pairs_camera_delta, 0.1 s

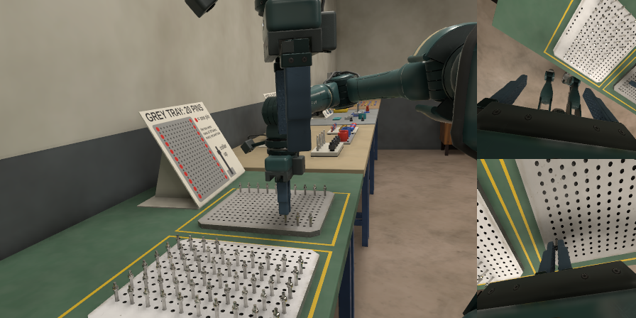R 100 106 814, 7 98 19, 35 -21 91, 7. L 56 -31 395, 7 98 19, 3 -20 98, 110. Base. Camera 319, -7 -98 -19

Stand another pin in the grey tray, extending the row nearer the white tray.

R: position x=+0 y=+4 z=+1 grip=-7 | L: position x=+0 y=+0 z=+0
